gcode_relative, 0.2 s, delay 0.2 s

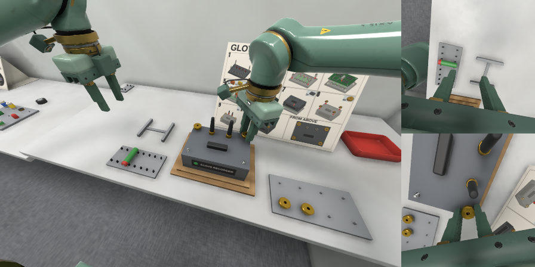R 537 -32 913, 0 0 -100, 85 53 0, 23. L 479 342 992, 0 0 -100, 100 0 0, 45. Base. Camera 235 22 1186, 68 19 -70, 27 -96 0

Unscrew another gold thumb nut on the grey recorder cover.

T1 G91 G1 X0.0 Y0.0 Z0.0 A0.0 B0.0 C17.4 S19.6
